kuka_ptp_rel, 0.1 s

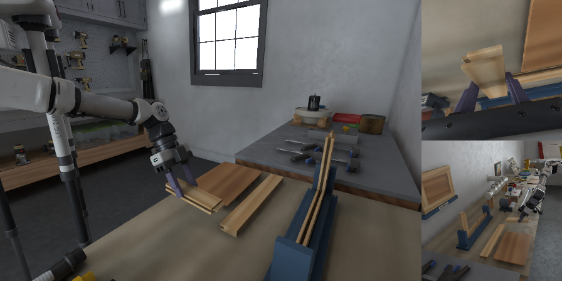R joints -10 95 -107 102 -120 72 -85, 603 477 885, 45 22 -87, -43 90 1, 49. Torso joints 683. Base. Camera 1089 276 1188, -83 48 -30, 50 87 0

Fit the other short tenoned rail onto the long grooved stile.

PTP_REL {A1 -1.32, A2 -0.67, A3 1.67, A4 -4.16, A5 3.54, A6 2.85, A7 1.40}
GRIP(39.3)
SET_torso({t1 2.5})
